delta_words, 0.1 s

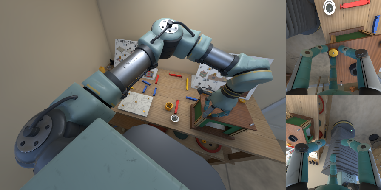R 527 278 -67, -24 96 17, -58 0 -82, 49, tips 0 -33 147, 28 16 147, -28 16 146. L 323 420 234, 0 100 0, -2 0 100, 33, tips 0 24 147, 21 -12 147, -21 -12 147. Base. Head 35 50. Camera 600, 0 77 64, 100 0 0

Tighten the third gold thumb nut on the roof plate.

R right 0 open 1t500501500i500500500m500500500 L right 0 ccw 38 close 1t500500500i500500500m501500500 B500500500
